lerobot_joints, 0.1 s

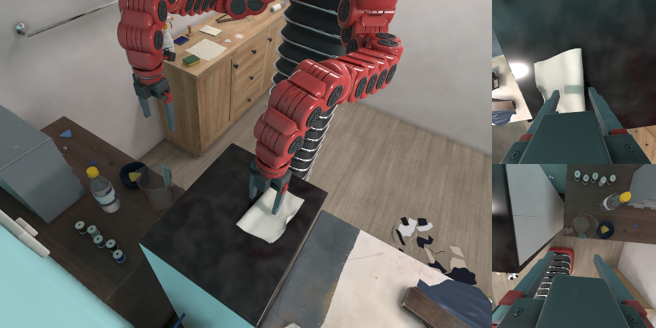R joints 51 37 -32 3 -159 37 -161, 655 -169 564, 0 0 -100, 0 -100 0, 80. L joints 42 34 -26 3 9 -36 6, 688 193 514, 0 1 -100, -11 -99 -1, 58. Torso joints 884. Camera 1044 313 1102, -57 -29 -77, -53 84 7
{"right_j1.pos": 50.7, "right_j2.pos": 37.4, "right_j3.pos": -31.8, "right_j4.pos": 3.4, "right_j5.pos": -158.6, "right_j6.pos": 37.4, "right_j7.pos": -160.5, "right_grip.pos": 100, "left_j1.pos": 41.9, "left_j2.pos": 33.7, "left_j3.pos": -26.2, "left_j4.pos": 3.0, "left_j5.pos": 8.6, "left_j6.pos": -36.1, "left_j7.pos": 6.5, "left_grip.pos": 72, "t1.pos": 883.9}

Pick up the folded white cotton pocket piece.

{"right_j1.pos": 50.7, "right_j2.pos": 37.4, "right_j3.pos": -31.7, "right_j4.pos": 3.4, "right_j5.pos": -158.6, "right_j6.pos": 37.5, "right_j7.pos": -160.5, "right_grip.pos": 100, "left_j1.pos": 42.6, "left_j2.pos": 33.4, "left_j3.pos": -26.8, "left_j4.pos": 2.6, "left_j5.pos": 7.4, "left_j6.pos": -35.3, "left_j7.pos": 6.5, "left_grip.pos": 72, "t1.pos": 883.4}
